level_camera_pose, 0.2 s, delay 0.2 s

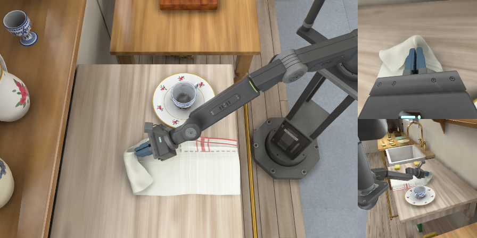R -140 984 322, -87 43 -23, -26 0 97, 3. Camera 1039, -2 92 40, 100 2 0
R465746330413543477474500597003

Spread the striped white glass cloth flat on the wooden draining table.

R463743333411540479477500597005
